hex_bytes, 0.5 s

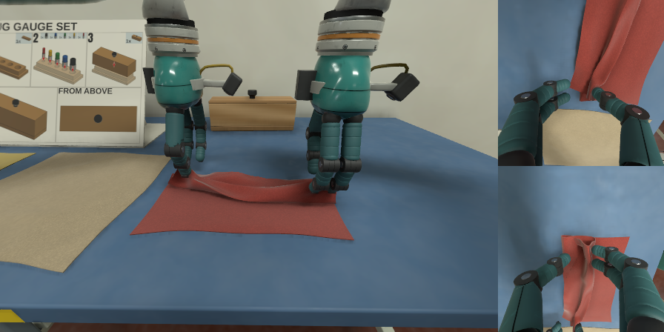R 100 142 239, 0 100 1, -1 1 -100, 31, tips 0 -24 146, 12 24 147, -12 24 147. L -97 142 282, -4 100 2, 0 2 -100, 32, tips 0 25 145, 12 -24 147, -12 -24 146. Base. Head 0 29. Camera 1042, 0 48 88, 100 0 0

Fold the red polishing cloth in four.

80A7C46E3800800800C1D8008008008008008008008008007F77B96E5800800800BE9800800800800800800800800800800800800800800
